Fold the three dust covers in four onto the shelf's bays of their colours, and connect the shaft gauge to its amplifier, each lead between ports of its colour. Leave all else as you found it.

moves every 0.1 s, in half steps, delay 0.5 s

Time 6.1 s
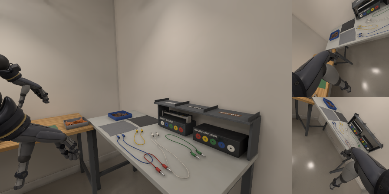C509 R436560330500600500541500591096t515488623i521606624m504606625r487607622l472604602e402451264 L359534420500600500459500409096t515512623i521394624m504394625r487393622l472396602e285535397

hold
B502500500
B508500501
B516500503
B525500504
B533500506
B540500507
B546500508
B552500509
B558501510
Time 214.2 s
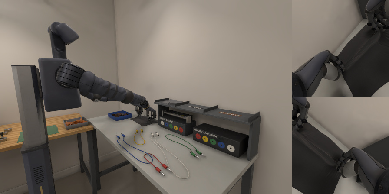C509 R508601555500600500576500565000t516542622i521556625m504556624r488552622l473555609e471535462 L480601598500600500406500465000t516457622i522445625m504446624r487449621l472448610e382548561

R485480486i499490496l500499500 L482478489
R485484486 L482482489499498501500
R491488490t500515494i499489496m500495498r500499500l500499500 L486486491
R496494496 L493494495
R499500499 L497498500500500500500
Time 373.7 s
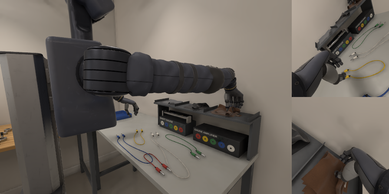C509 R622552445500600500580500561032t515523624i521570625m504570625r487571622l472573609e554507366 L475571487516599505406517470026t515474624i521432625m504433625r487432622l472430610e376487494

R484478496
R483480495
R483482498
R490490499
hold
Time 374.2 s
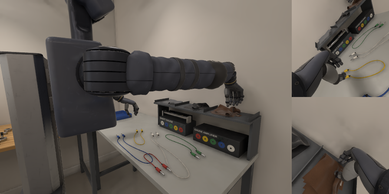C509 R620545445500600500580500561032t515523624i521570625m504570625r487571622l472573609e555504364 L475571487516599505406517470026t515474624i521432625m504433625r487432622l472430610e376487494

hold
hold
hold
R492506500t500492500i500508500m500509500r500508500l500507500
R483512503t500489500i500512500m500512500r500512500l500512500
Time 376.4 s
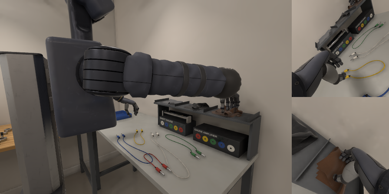C509 R614553439500600500580500561055t515512625i521582625m504582625r487583622l472585609e559510352 L475571487516599505406517470026t515474624i521432625m504433625r487432622l472430610e376487494

R512500481
R507500490
hold
hold
hold
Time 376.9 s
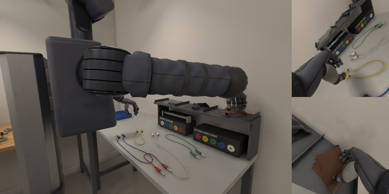C509 R619553433500600500580500561055t515512625i521582625m504582625r487583622l472585609e560509348 L475571487516599505406517470026t515474624i521432625m504433625r487432622l472430610e376487494

hold
R496500504500498500500
R490502510500496500500
R486502515500494500500
R485500516500494500500
R485500516500494500500
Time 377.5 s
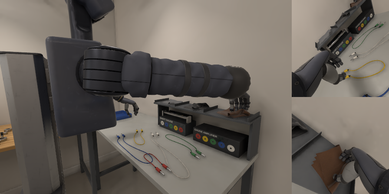C509 R620553431500600500580500561055t515512625i521582625m504582625r487583622l472585609e560510347 L475571487516599505406517470026t515474624i521432625m504433625r487432622l472430610e376487494

R485500516500494500500
R486500515500494500500
R486500515500494500500
R488500513500494500500
R489500512
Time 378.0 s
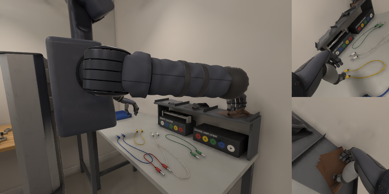C509 R617554435500600500577500564055t515512625i521582625m504582625r487583622l472585609e560510349 L475571487516599505406517470026t515474624i521432625m504433625r487432622l472430610e376487494

hold
R497500503
hold
hold
R506500500501504499500
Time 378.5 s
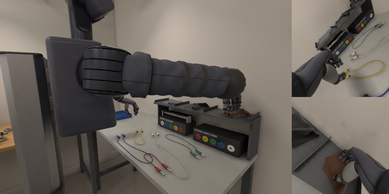C509 R614554439500600500573500568055t515512625i521582625m504582625r487583622l472585609e559510351 L475571487516599505406517470026t515474624i521432625m504433625r487432622l472430610e376487494

R510500498501508499500
R510502498501510499500
R508502500501510499500
R504506498500506500500
R501508499500504500500
R500508500
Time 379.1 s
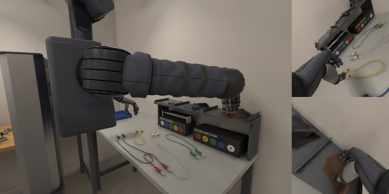C509 R614554439501600500575499567055t515512625i521582625m504582625r487583622l472585609e559510351 L475571487516599505406517470026t515474624i521432625m504433625r487432622l472430610e376487494

R500504500
hold
hold
R500502500500496500500
R500502500500492500500t501500500
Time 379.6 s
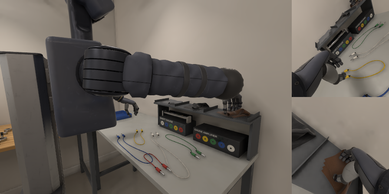C509 R615555439501600501579498562055t515511624i521582625m504582625r487583622l472585609e559511352 L475571487516599505406517470026t515474624i521432625m504433625r487432622l472430610e376487494

R499504499500490500500
R497504500500490500500
R496504502500488500500m500501500
R496504502500488500500
R496504499500488500500
R494504500500486500500
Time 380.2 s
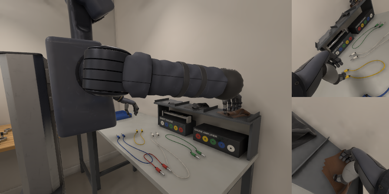C509 R615555439501600501576499565055t515511624i521582625m504582625r487583622l472585609e559511352 L475571487516599505406517470026t515474624i521432625m504433625r487432622l472430610e376487494

R494504500500486500500
R496504499501486501500t499499500
R496504499501486501500
R496504499500486500500
R497504500500488500500t499498500
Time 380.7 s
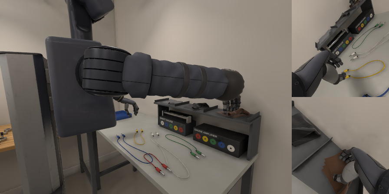C509 R614555439501600501570498571055t516512624i521582625m504583625r487583622l472585609e559512351 L475571487516599505406517470026t515474624i521432625m504433625r487432622l472430610e376487494

R497504500500488500500
R497504500500488500500m500500501
R497504500500488500500t500499500
R497504500500490500500
R497506500500492500500
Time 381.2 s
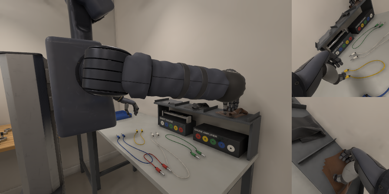C509 R613555439501600501560498580055t515512624i521582625m504583625r487583622l472585609e559512350 L475571487516599505406517470026t515474624i521432625m504433625r487432622l472430610e376487494

R499506501500494500500
R500504500
hold
hold
R497504497m500500499
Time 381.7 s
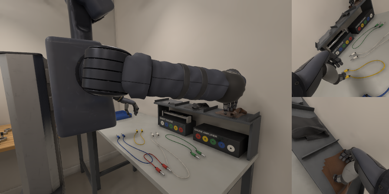C509 R612555439501600501551498586056t515511624i521582625m504582626r487583622l472585609e559513350 L475571487516599505406517470026t515474624i521432625m504433625r487432622l472430610e376487494

R496504493
R496504493
R496502493e504496490
R493502493e504496487
R491502495
hold
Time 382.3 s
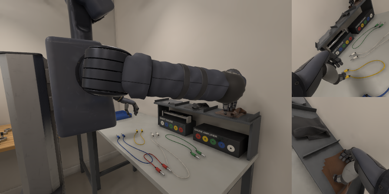C509 R612555439501600501550498587056t515511624i521582625m504582625r487583622l472585609e559513349 L475571487516599505406517470026t515474624i521432625m504433625r487432622l472430610e376487494

hold
Rt501500500
hold
hold
R500502497504500498500
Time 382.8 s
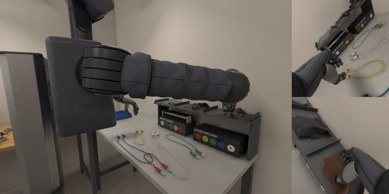C509 R610555438501600501550498587056t515511624i521582625m504582625r487583622l472585609e560513347 L475571487516599505406517470026t515474624i521432625m504433625r487432622l472430610e377487494

R498502496507500496500
R500502497506500497500
hold
R500504500
Rt500499501
hold
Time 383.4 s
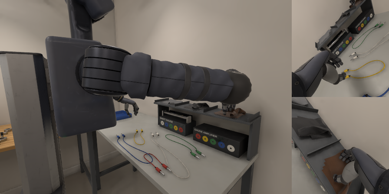C509 R610555437502600504550496587055t515512624i521582625m504582625r487583622l472585609e560514345 L475571487516599505406517470026t515474624i521432625m504433625r487432622l472430610e377487494

Ri500507500m500508501r501508500l502500500
Rl502507498
Ri500506500m500508501r501508500
Ri500504500m500508500r500508499l500507498
Rm500508500r500508499l500506498
Ri500503500m500508500r499508499
Rm500508499r499506499l500503499
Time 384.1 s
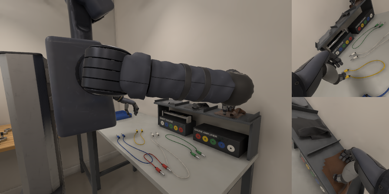C509 R610554437503600504550495587059t515512625i521586625m504587626r488587622l473585609e560514344 L475571487516599505406517470026t515474624i521432625m504433625r487432622l472430610e377487494

Ri500502500m500508499r500505500l499502499
Ri500502500m500508499l499502499
Rm500506499r500503500
Ri500502500m500505500r500503500
Rm500504500r500503500l500499501
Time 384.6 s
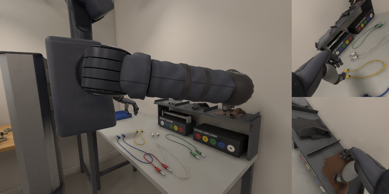C509 R610554437503600504550495587068t515512625i521592625m504599626r488600621l474596606e560514344 L475571487516599505406517470026t515474624i521432625m504433625r487432622l472430610e377487494

Ri500502500r500503500
Rr500503500l501500500
R501498499i500502500r500503499l500503499
R501488501r500503499
R501478501i500502500
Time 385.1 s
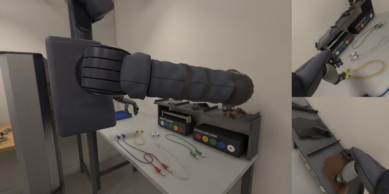C509 R610554437503600504550495587075t515512625i521595625m504609625r488605621l473598605e560514344 L475571487516599505406517470026t515474624i521432625m504433625r487432622l472430610e377487494

R501470501l499504498
R500468500500498500500i500502500l499504498
R497466500500492500500i500502500
R490468499500490500500i500502500
R483472498500488500500i500503500
